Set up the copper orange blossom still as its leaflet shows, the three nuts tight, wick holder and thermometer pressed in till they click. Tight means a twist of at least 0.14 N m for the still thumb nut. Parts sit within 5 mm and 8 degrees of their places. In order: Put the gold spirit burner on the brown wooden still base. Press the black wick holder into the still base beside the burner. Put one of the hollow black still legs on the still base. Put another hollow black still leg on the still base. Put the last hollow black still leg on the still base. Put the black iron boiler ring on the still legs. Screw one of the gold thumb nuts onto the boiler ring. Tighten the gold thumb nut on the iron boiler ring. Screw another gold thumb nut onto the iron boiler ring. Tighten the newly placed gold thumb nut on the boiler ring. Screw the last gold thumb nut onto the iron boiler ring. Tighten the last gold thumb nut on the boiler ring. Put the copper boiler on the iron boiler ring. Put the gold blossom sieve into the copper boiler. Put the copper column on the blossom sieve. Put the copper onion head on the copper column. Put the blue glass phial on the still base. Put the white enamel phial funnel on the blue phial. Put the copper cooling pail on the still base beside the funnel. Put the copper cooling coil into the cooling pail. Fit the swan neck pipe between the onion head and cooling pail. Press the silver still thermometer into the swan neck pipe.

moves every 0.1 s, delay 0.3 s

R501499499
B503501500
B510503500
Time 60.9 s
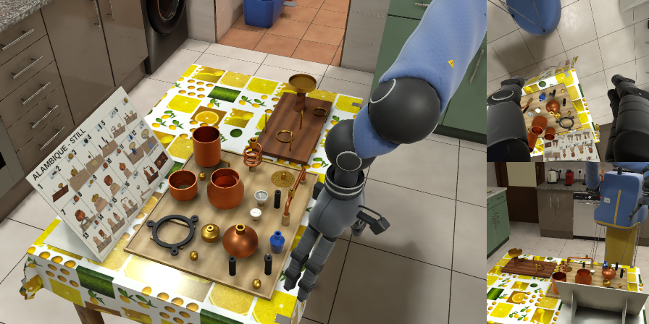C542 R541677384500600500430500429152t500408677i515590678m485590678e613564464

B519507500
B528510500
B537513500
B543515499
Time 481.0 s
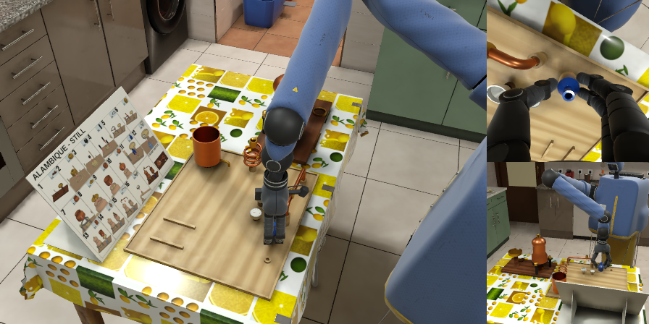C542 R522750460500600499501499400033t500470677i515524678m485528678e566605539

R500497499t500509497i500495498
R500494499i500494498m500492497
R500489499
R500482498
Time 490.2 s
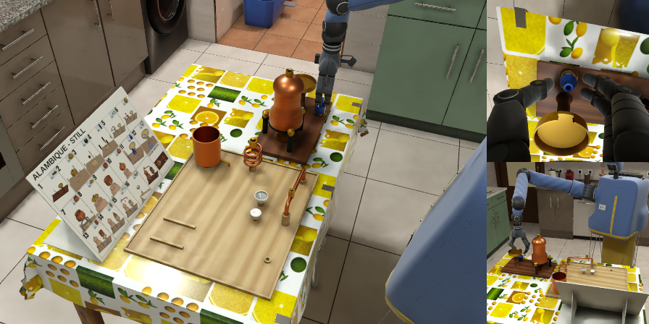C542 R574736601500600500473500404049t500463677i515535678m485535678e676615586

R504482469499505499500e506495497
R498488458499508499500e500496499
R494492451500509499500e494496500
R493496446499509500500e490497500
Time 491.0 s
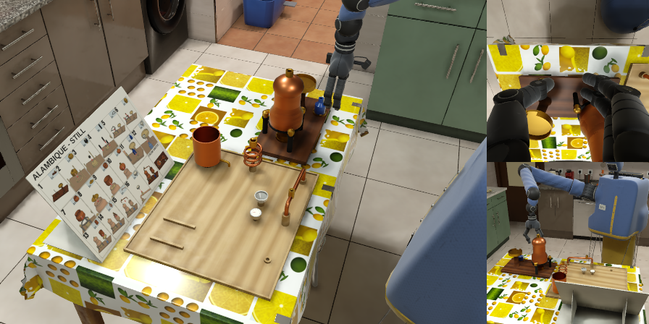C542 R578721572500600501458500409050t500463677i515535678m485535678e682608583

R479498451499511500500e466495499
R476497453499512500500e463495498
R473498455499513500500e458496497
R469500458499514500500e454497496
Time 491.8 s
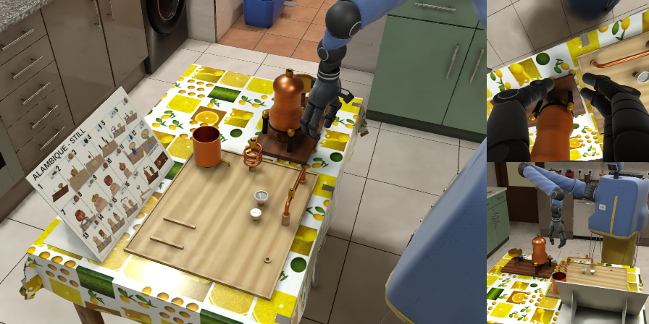C542 R558720532500600501428501431050t500463677i515535678m485535678e650600580

R461500460500514501500e450503485
R462500461500514501500e452504483
R463501463499514500500e455505483
R464503465499514500500e457508482
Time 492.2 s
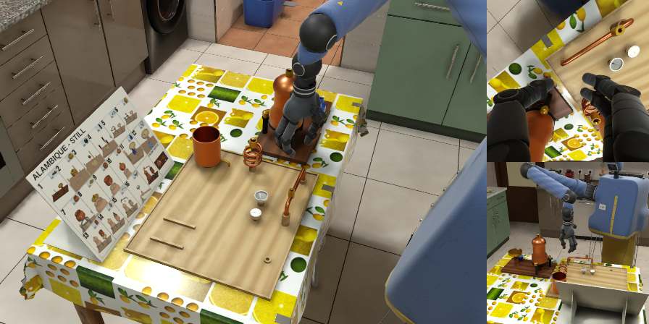C542 R542721516500600500416500446050t500463677i515535678m485535678e625599575

R468506471500512501500e464510484
R475509476500511501500e470511488
R483512483500507501500
R488516488500503501500
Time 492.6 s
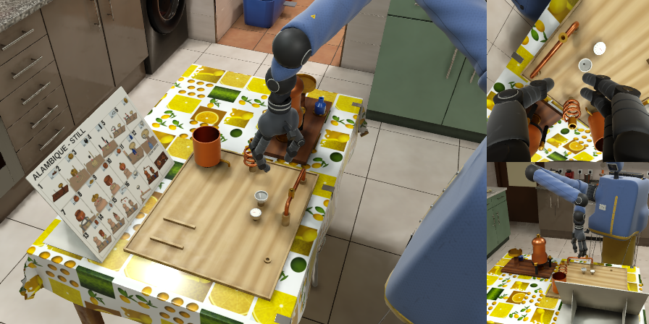C542 R523723499501600500405501468050t500463677i515535678m485535678e603600566

R494522493
R498525497
R500525498
R500521498e495515502
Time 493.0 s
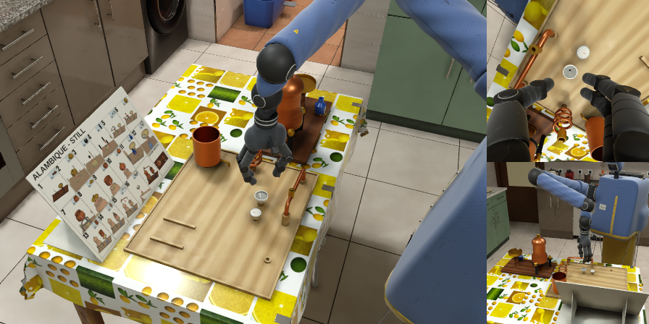C542 R516730492501600500403501477050t500463677i515535678m485535678e591605561

R500514498e497509501
R500507498
R500503499
R500500499
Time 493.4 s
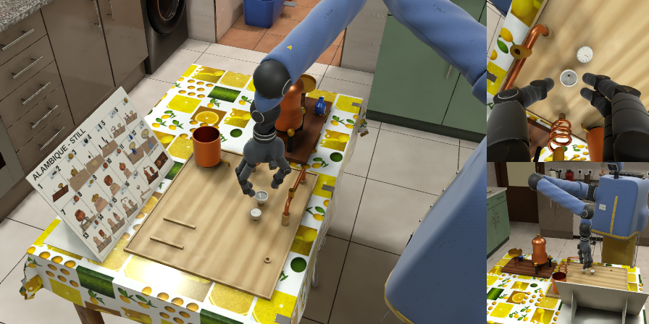C542 R516740492500600500403500477050t500463677i515535678m485535678e587613561

hold
hold
R500501499
R500504499
R499507498
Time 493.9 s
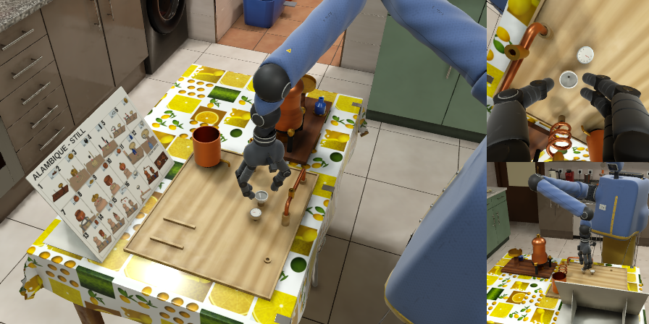C542 R516742492500600500403500477050t500463677i515535678m485535678e587614561

R499509498
R499510499
R499510499
R500508498
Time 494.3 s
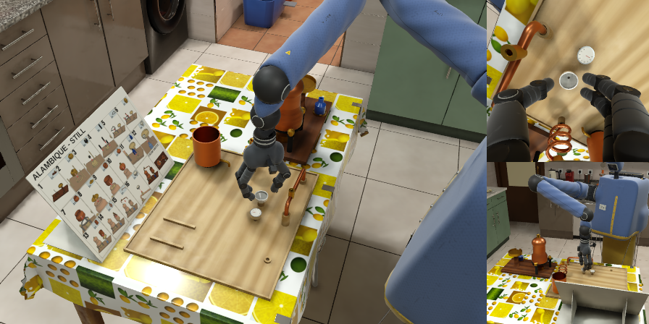C542 R516744492500600500403500477050t500463677i515535678m485535678e586616561

R500504498
R500501499
hold
hold
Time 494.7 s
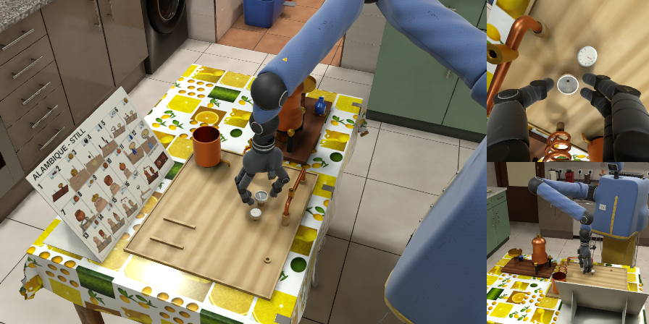C542 R515748491500600500403500477050t500463677i515535678m485535678e585619562

hold
Rt500505500i500495500m500494500
hold
Rt500505500i500495500m500494500
Rt500505500i500495500m500494500
Rt500505500i500495500m500494500
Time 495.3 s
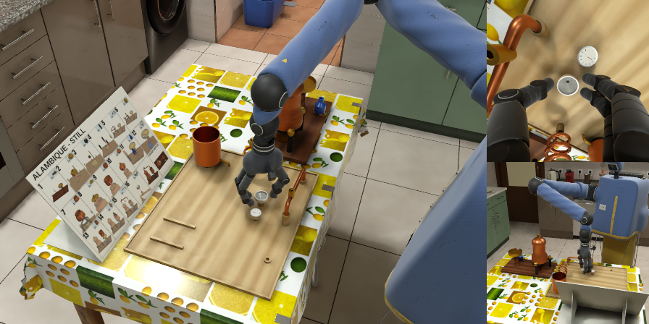C542 R515749491500600500403500477047t500464677i515534678m485534678e585620562

Rt500505500i500495500m500494500
Rt500500499i500495500m500499500
Rt500499500i500495500
Rt500504499i500499500m500496499
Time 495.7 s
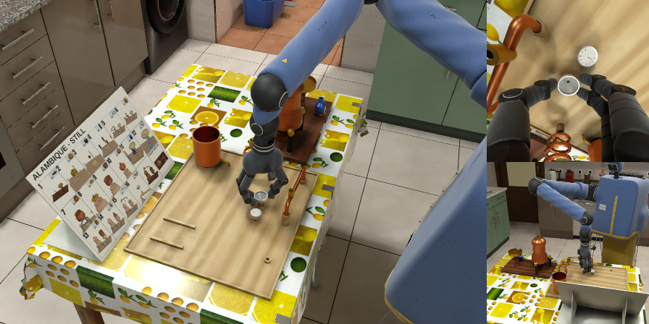C542 R515749492500600500403500477034t500471677i515528678m485527679e585620562

Rt500508498i500499499m500494498
Rt500508498i500498499
hold
Ri500496499
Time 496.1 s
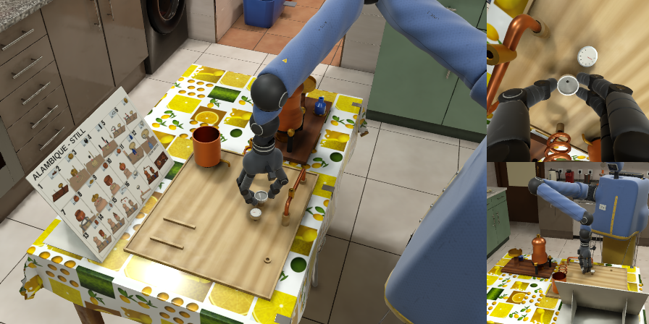C542 R515749491500600500403500477032t500470677i515524678m485526679e585620562

R500498498
R500495498m500494498
R501491499
R501489499t500507498
R500488499e503492499
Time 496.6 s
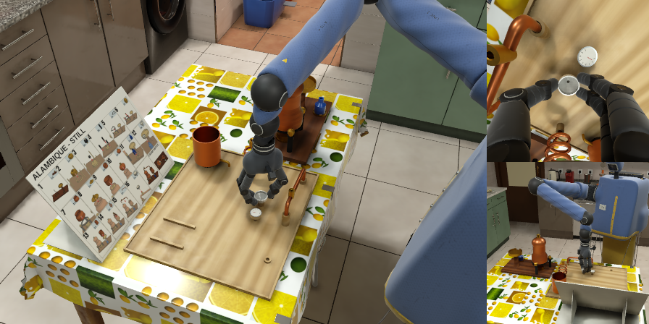C542 R515749491500600500403500477030t500472676i515525678m485525678e585620562

R499488499
R499486499m500493498
R499482499i500495498
R500477498
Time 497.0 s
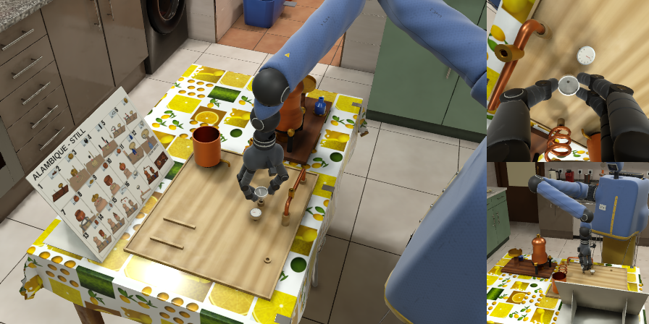C542 R515744492500600500403500477030t500472676i515525678m485525678e586616561

R500472498
R501470499t500508498e508480499
R502469500e510479498
R504471502e512483500
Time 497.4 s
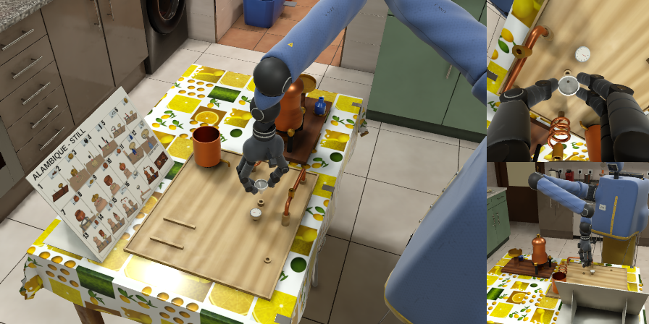C542 R515736491500600500403500477030t500472676i515525678m485525678e588612561

R506474505
R510477510500497500500
R515483515500493500500e524485508
R523489522500489499500e532474506
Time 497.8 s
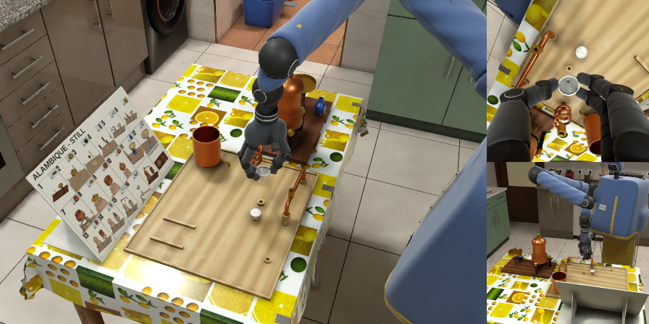C542 R516724492500600500403500477030t500473676i515525677m485525678e592603560

R531493531500487499500e541477510
R538496536500486500500e549491519
R539498536500486500500e550500521
R538500536500486499500e548502519
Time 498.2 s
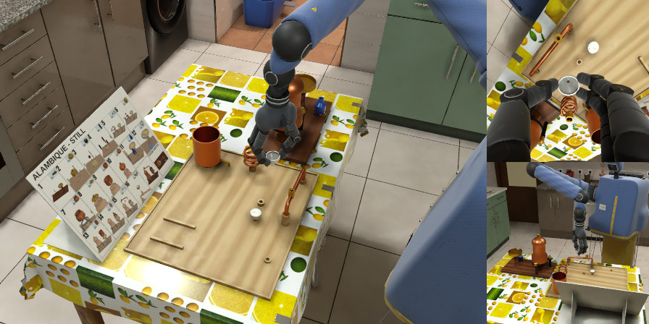C542 R525717501500600500406500465030t500473676i515525677m485525678e603594563

R536500536501485499500e548503517
R536499537501485499500e549503515
R538499537501486499500e552505514
R536498538501486500500e552506512
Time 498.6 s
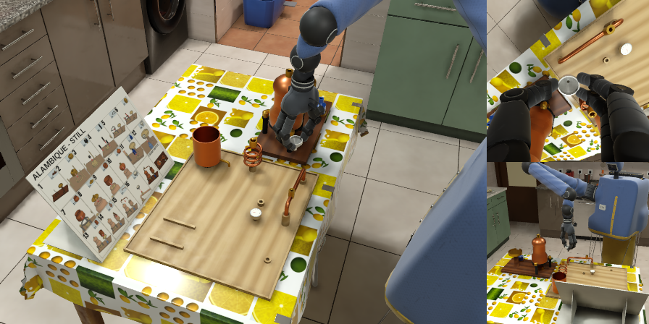C542 R542716518499600499416499445030t500473676i515525677m485525678e626592571

R534500539500486500500e550507510
R530501539500486499500
R526501539501487499500
R522501539501489499500e534509504
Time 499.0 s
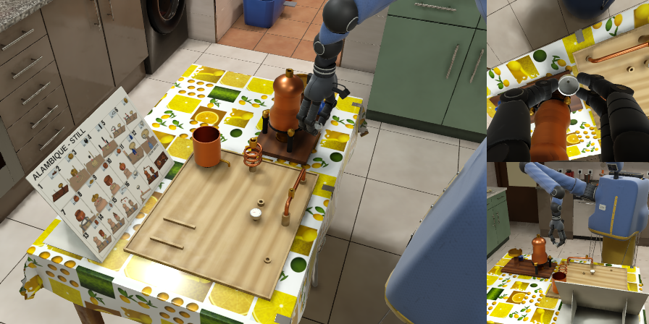C542 R558717536499600499431499427030t500473676i515525677m485525678e649593577

R517500538501491499500e528507502
R513500537501492500500e523507502
R510501538501492500500e519507502
R508502540501492500500e514507502
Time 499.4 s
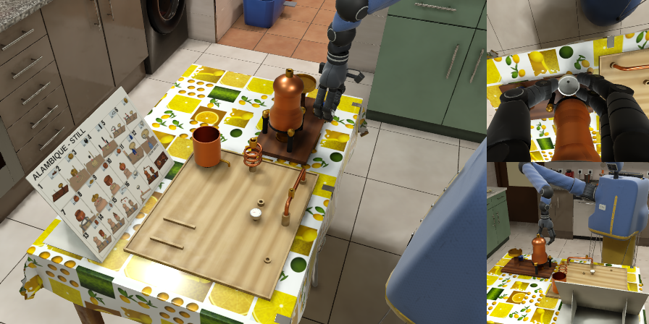C542 R570718554500600499446499416030t500473676i515525677m485525678e668597580

R506503541501493500500e512515505
R506503541502493500500e510516505
R506504541502492500500e507511503
R506503539501492500500e504507502
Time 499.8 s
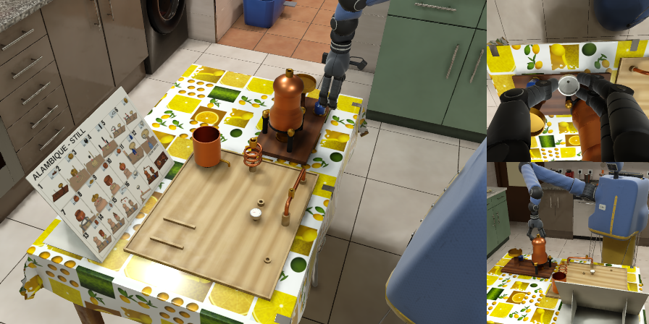C542 R574719569500600499456498410030t500473676i515525677m485525678e677600580

R504502536501493500500e502505502
R502503530501495500500
R499504521501496500500
R495504513
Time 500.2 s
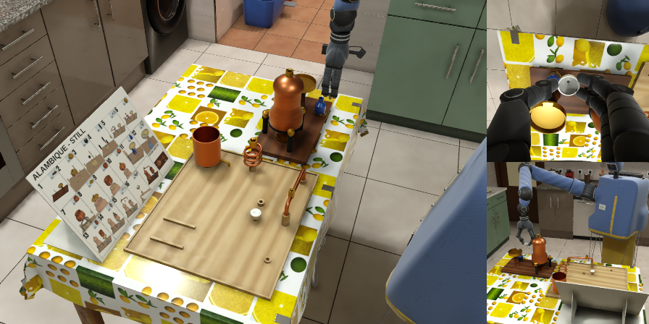C542 R577721590500600499468499405030t500473676i515525677m485525678e681604582

R493505508
R492506505
R491508503501500500500
R491508502
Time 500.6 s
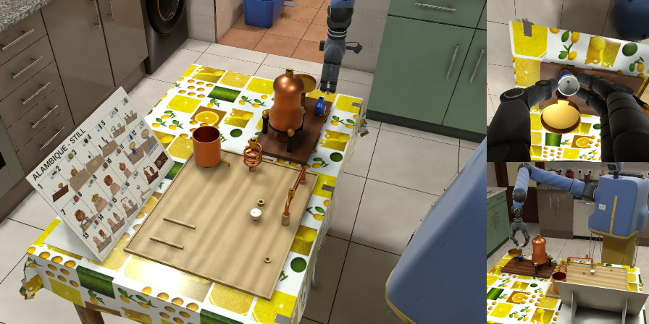C542 R576724599500600499473499404030t500473676i515525677m485525678e679606582

R493506501
R496503500
hold
hold
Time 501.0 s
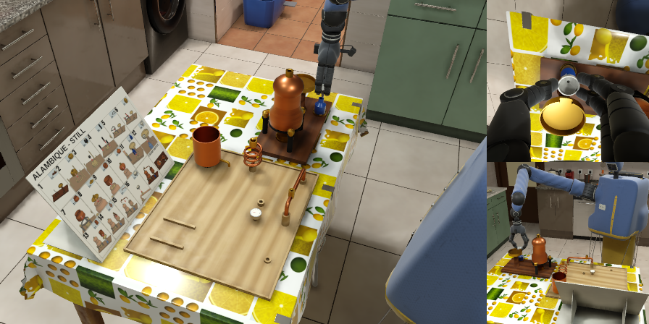C542 R572727601500600499473499404030t500473676i515525677m485525678e674607583

hold
R500499498
R500501498
R501502498
R500502499
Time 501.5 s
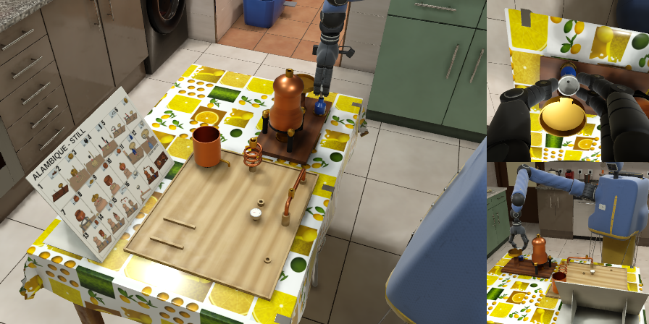C542 R571729602500600500473500404030t500473676i515525677m485525678e673608584

R500503499
R500503498
R500503498
R499502499
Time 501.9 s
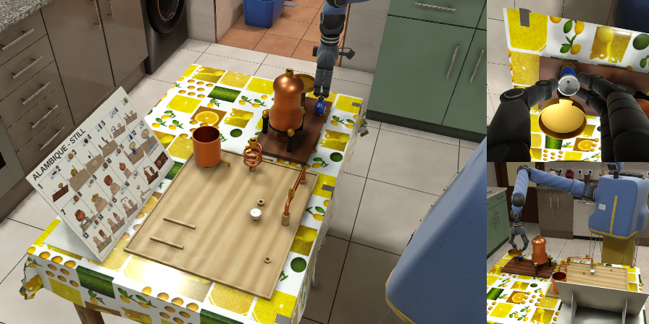C542 R572730602500600500473500404030t500473676i515525677m485525678e673609584

R499502499e497501500
R500502498
hold
hold
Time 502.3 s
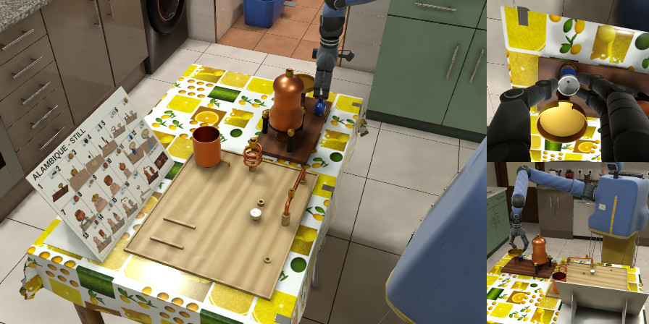C542 R571732602500600500473500404030t500473676i515525677m485525678e673610584

hold
Rt500504499i500498499m500496499
Rt500501500i500499500m500499500
Rt500499500i500501500m500502500
Rt500497500i500503500m500503500
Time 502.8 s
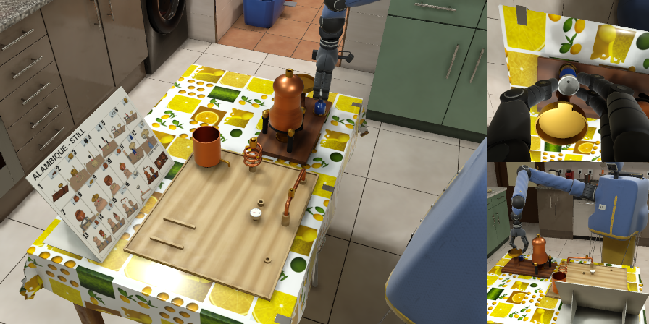C542 R571733601500600500473500404030t500473676i515525677m485525678e673609584

Rt500496500i500504500m500504500
Rt500492500i500508500m500508500
Ri500508501m500508500
hold
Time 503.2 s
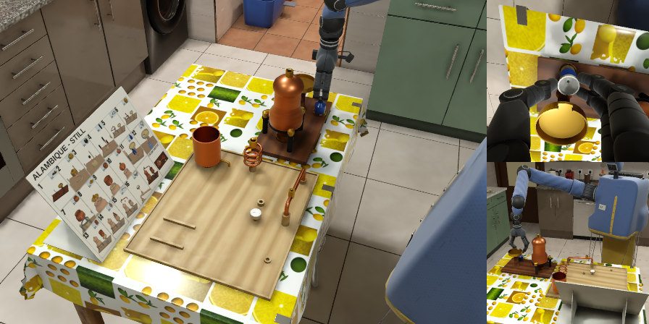C542 R571733601500600500473500404034t500470677i515526678m485527678e673609584

hold
hold
hold
hold
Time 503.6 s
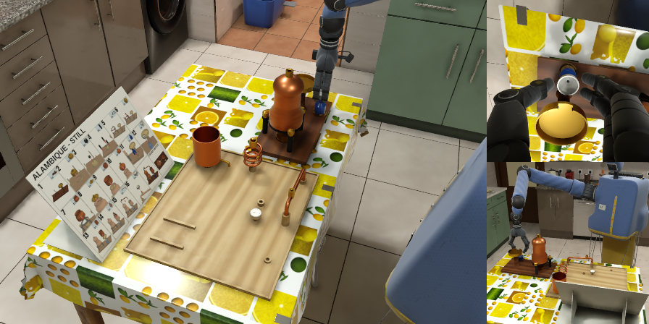C542 R571733601500600500473500404049t500463677i515535678m485535678e673609584

R500495499
R500491499
R500486498
R501483498
R505480497
R509479494
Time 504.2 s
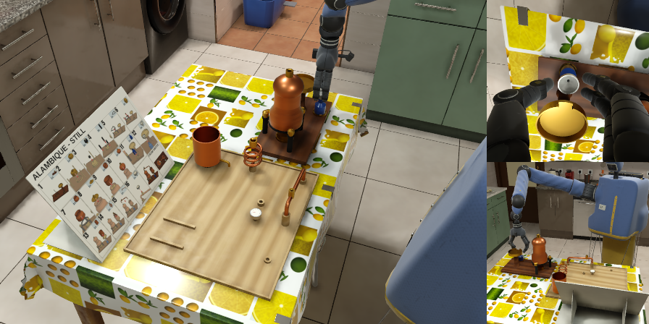C542 R571731602500600500473500404051t500463677i515535678m485536678e673609584

R512477491e514491496
R514477487
R511482478
R506488469
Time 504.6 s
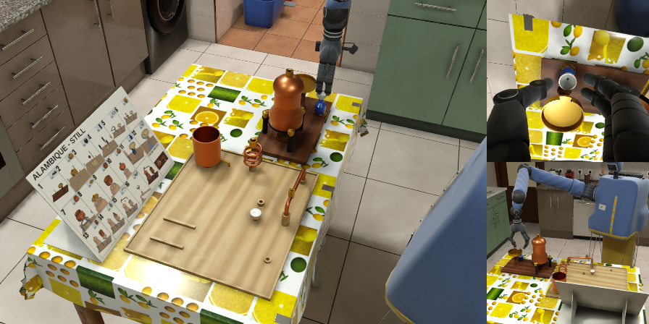C542 R574724600500600500473500404051t500463677i515535678m485536678e677606583

R501490459
R500491450e500493497
R499491445e497492497
R498491445e494493498
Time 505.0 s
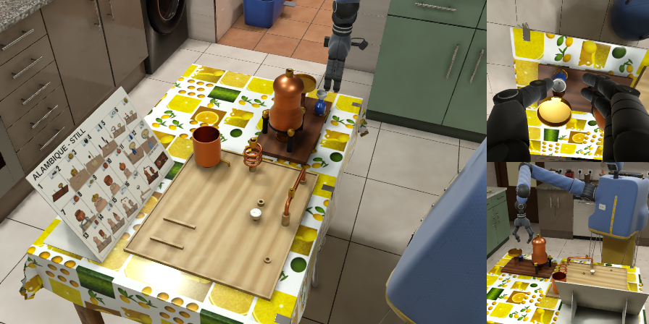C542 R578717593499600500473500404051t500463677i515535678m485536678e683603581

R495492446e489493498
R490493449e482492498
R483495452e474492499
R475495455e465491499
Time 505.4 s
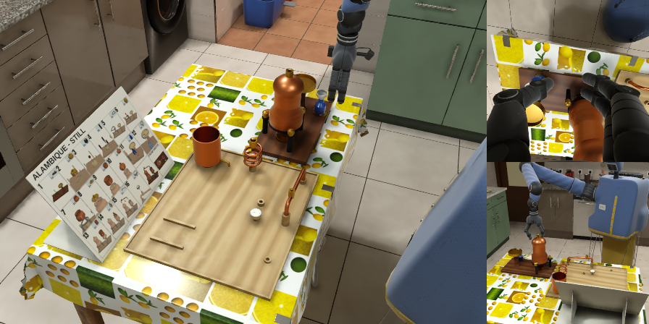C542 R578713569500600501472501404051t500463677i515535678m485536678e682598579

R469496460e460492497
R464496463e456492496
R460496466e453493494
R458497468e451495493
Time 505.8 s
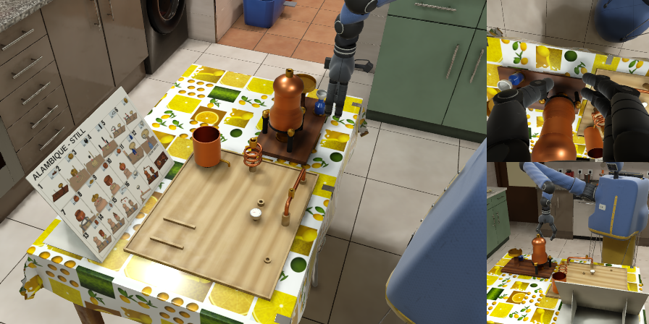C542 R571711548500600501473501404051t500463677i515535678m485536678e670593578

R457498468e452498492
R458498469e454498490
R464498472e460499490
R470496476e468499491
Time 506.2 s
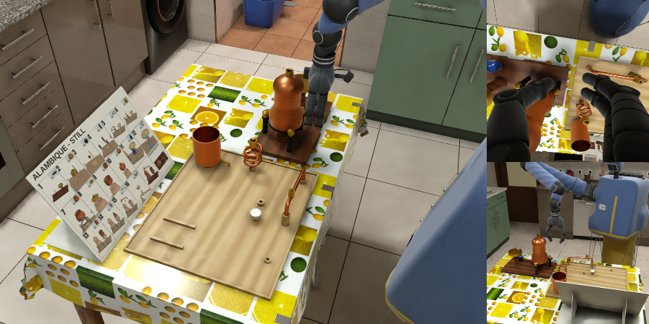C542 R554710533500600500473500404051t500463677i515535678m485536678e647589575

R476495480e475500492
R481496484e481501494
R487498489e488502496
R492499494
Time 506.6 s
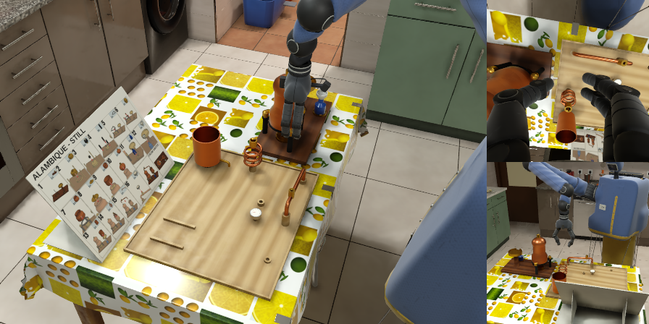C542 R537709522501600500472500404051t500463677i515535678m485536678e628586569

hold
R500498498
hold
hold
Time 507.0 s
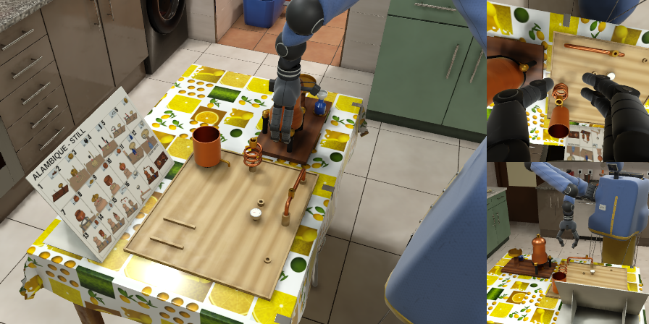C542 R531708517500600500472500404051t500463677i515535678m485536678e621586566

R497499500t500497500i500504500m500503500
R493499502t500488500i500513500m500512500
R487498504t500480500i500520500m500519500
R480498507t500476500i500525500m500525500
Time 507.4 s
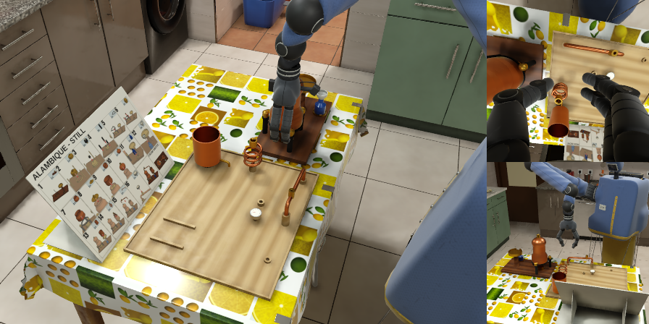C542 R531708517500600500473500404051t500463677i515535678m485536678e621586566

R473498510t500481499i500520499m500520499
R467498512e479502492
R461499514e474502489
R457499514t500498500e470505488
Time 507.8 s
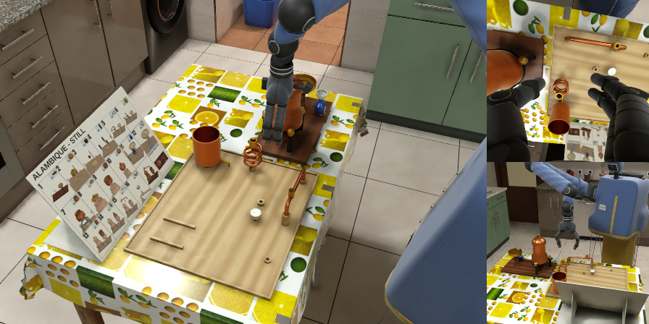C542 R526708519500600500473500404081t500447677i515551679m485551679e617587565

R455499516e469507488
R456500517e469508487
R455500516e468509485
R455500514e466509483
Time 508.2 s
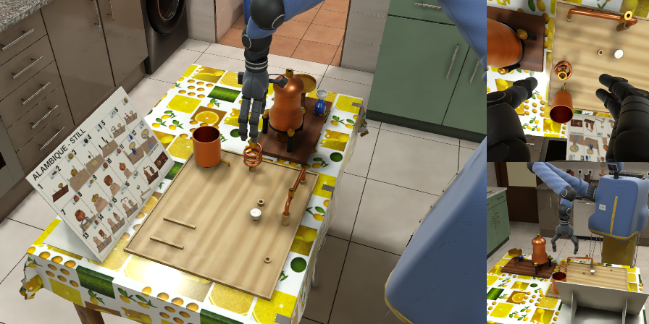C542 R511708525501600499473499404111t500433676i515566678m485566678e606588560

R460501512
R465502511
R473506508
R481510506
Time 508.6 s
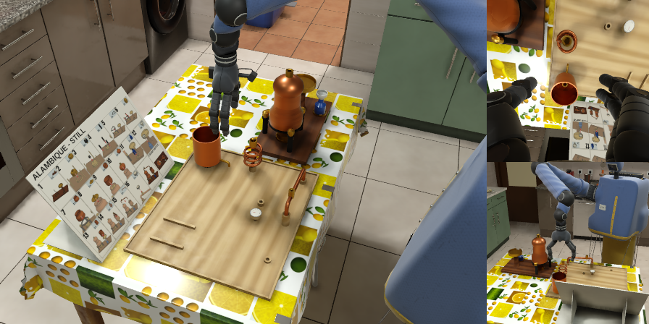C542 R490708533501600499473499404112t500432676i515567678m485566678e592591553

R489514503
R493517501
R496520500
R498520498e493513501
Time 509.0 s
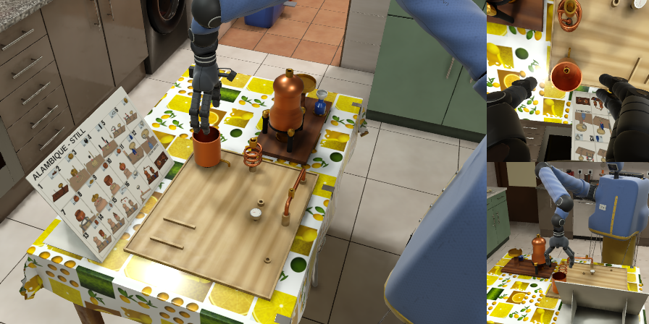C542 R475711538501600499473499404112t500432676i515567678m485566678e581595548

R500515498
R500508498
R500503499
hold
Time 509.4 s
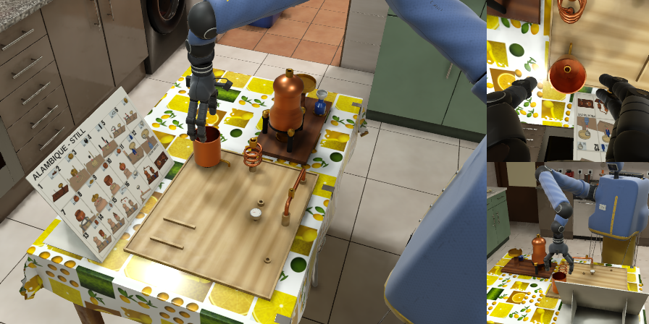C542 R473719539500600499473500404112t500432676i515567678m485566678e578600549

hold
hold
R500502498
R500506498
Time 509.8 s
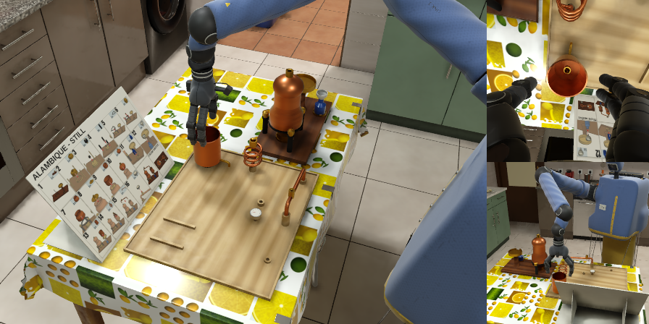C542 R473723539500600500473500404112t500432676i515567678m485566678e578602549

R500511499
R500515499
R500517499
R501516499
R501512499
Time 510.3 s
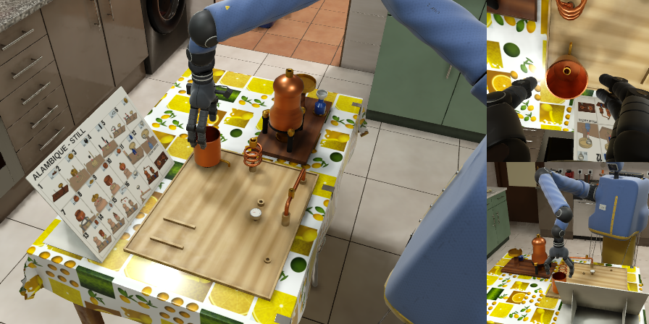C542 R473726539500600500473500404112t500432676i515567678m485566678e577604550

R501507499
hold
hold
R500499498
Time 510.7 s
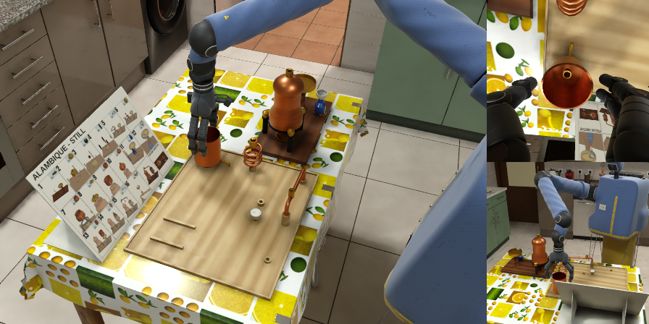C542 R473733539500600500473500404112t500432676i515567678m485566678e576608551

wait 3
Rt500507500i500494500m500494500
hold
Rt500505500i500494500m500494500
Ri500494500m500494500
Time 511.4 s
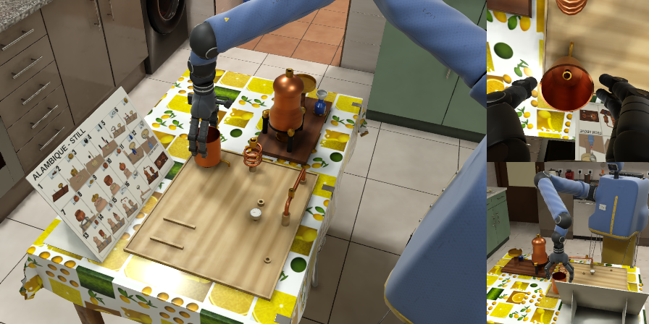C542 R473734539500600500473500404112t500432676i515567678m485566678e576609551

Ri500494500m500494500
Rt500502500i500494500m500494500
Rt500504500i500494500m500494500
Rt500504500i500494500m500494500
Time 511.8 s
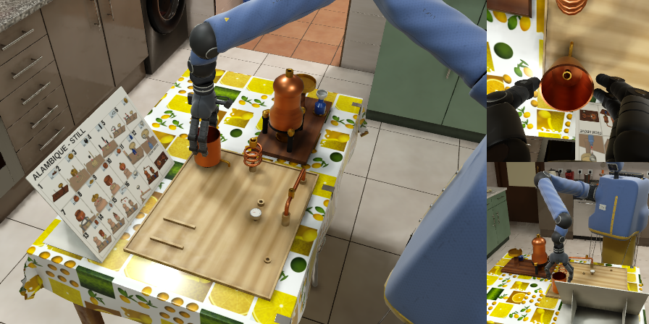C542 R473734539500600500473500404099t500438676i515559678m485559678e576609551

Rt500504500i500495500m500495500
Rt500504500i500495500m500495500
Rt500504500i500495500m500495500
Rt500505500i500495500m500500501
